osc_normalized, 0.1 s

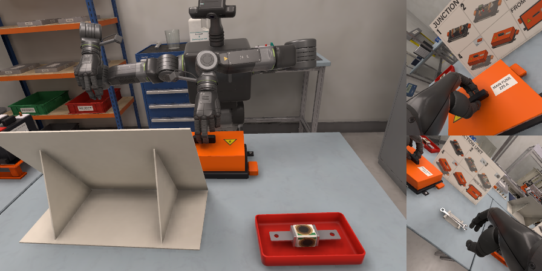R 342 -441 191, 0 0 -100, 100 1 0, 28, tips 15 25 124, 24 68 126, 6 69 126, -10 40 66, -21 39 59. L 538 -65 93, 2 0 -100, -100 7 -2, 12, tips 15 -35 123, 24 -62 125, 6 -62 125, -11 -43 56, -22 -42 51. Base. Camera 1242 -24 467, -89 -5 -46, -2 100 -8

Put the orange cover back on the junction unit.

[0.000, 0.000, 0.000, 0.000, 0.000, 0.000, 0.41, 0.000, 0.000, 0.000, 0.000, 0.000, 0.000, 0.000, 0.000, 0.000, 0.000, 0.000, 0.000, 0.000, 0.000, 0.000, 0.000, 0.000, 0.000, 0.000, 0.000, 0.000, 0.68, 0.000, 0.009, 0.000, 0.000, -0.015, 0.000, 0.001, -0.014, 0.001, 0.000, 0.000, 0.000, 0.000, 0.000, 0.000, 0.000, 0.000, 0.000]
